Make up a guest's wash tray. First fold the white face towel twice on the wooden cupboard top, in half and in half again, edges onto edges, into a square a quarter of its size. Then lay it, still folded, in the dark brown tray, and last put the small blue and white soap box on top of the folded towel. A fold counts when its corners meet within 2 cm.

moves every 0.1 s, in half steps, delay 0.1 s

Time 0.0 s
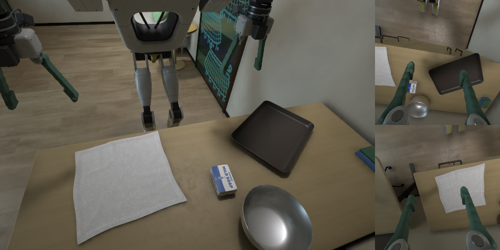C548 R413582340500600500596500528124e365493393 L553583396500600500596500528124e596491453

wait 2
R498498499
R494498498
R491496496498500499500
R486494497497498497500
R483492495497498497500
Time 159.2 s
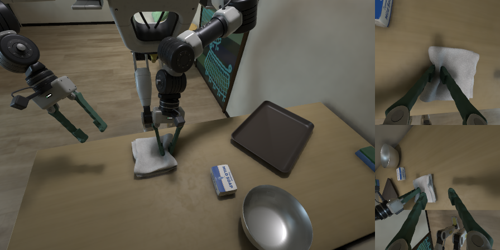C548 R436610338553580474416550480060e333535399 L489639342495592461403487481010e546542416

L488466497
L488452497497500501500
L492438499
L496424499495500502500
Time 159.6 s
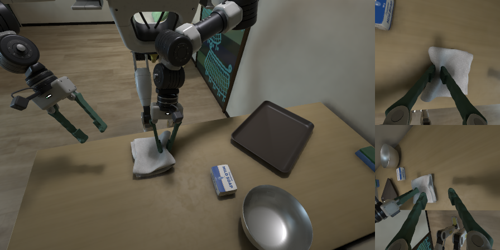C548 R436610337554580474416550480060e334535399 L487633342495592460403486481010e545539416

L501422498493500502500
L503420499493500502500
L508420501492498503500
L526426506493496502500
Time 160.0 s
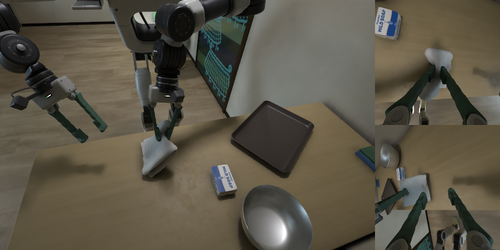C548 R436610338554580474416550480060e333535399 L487616341494589456403484482010e549529417

L546436509496492499500e538456513
L570454514500486496500e537462515
L586472521503480493500e538466517
L596486524505478493500e536462518
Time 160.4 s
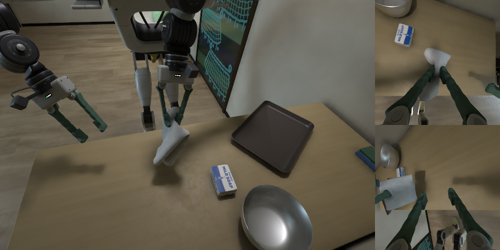C548 R436610338554580474416550480060e334534399 L497602343497588452404484476010e558520420

L598490523507478492500e530450522
L598492523507478492500e524450522
L596494523506478491500e525458523
L598496523506478491500e525464523
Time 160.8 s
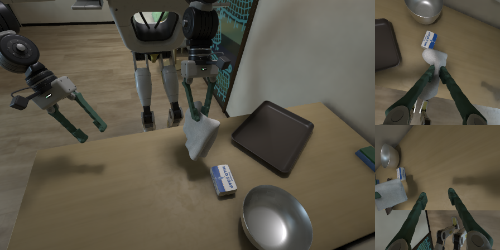C548 R436610338554580474416550480060e333535399 L518599348510589456409490461009e566510425

L600496520507480492500e528474522
L599498517506480496500e537488521
L599500517503482497500
L599500517501482496500
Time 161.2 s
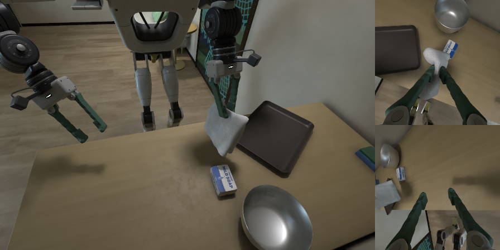C548 R436610338554580474416550480060e333535399 L540598352520590461415496447009e574505430

L599500517501482496500
L597500514501482496500
L596502512501484498500
L594504513503484499500e537502525
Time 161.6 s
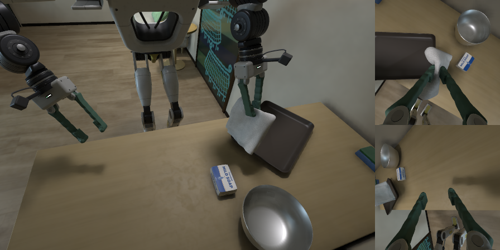C548 R436610338554580474416550480060e333535399 L562598356526590465423498437009e585506435

L587502513501484498500e530500522
L574500509501486498500e525502518
L559502508501490498500e520504514
L545502505501492498500e513504510
